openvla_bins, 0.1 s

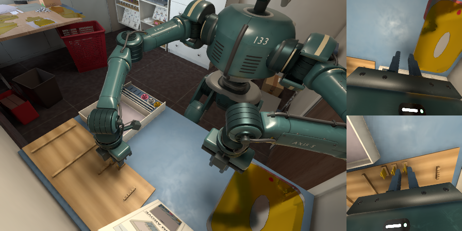R -189 153 573, -8 67 74, 80 49 -35, 18. L 128 143 483, -2 62 78, 80 48 -36, 22. Base. Camera 1371, 8 -67 -74

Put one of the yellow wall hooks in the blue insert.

128 130 131 128 128 128 42 128 128 128 128 128 128 52 128 128 128
